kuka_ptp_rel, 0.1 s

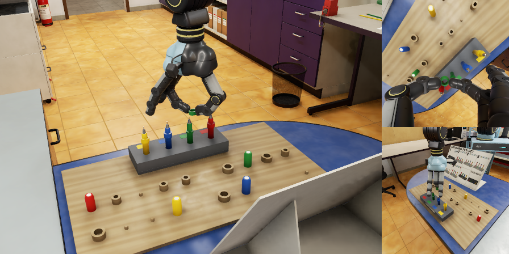R joints 35 40 10 102 -10 38 -22, 654 -311 159, 1 1 -100, 100 3 1, 14, tips 0 -21 157, 30 100 174, 0 17 161, -30 110 169. Torso joints 530. Camera 254 378 566, 44 -75 -49, -87 -49 -3

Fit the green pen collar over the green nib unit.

PTP_REL {A1 -0.57, A2 0.46, A3 -1.03, A4 -1.10, A5 1.14, A6 0.53, A7 2.97}
GRIP(0.4)
